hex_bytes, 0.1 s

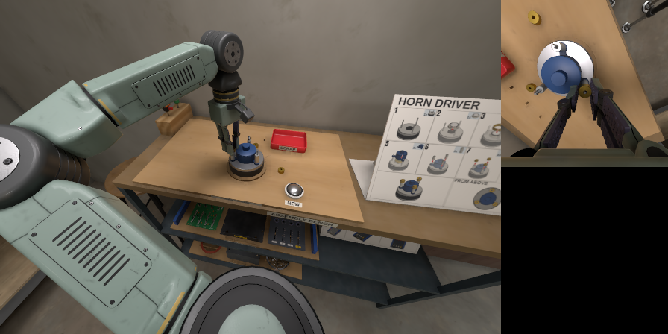R -59 320 417, 1 100 0, -69 0 -72, 20. Base. Camera 436, 0 70 71, 100 0 0

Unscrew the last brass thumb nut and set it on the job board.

8097FA8008037FF571E7F800800800
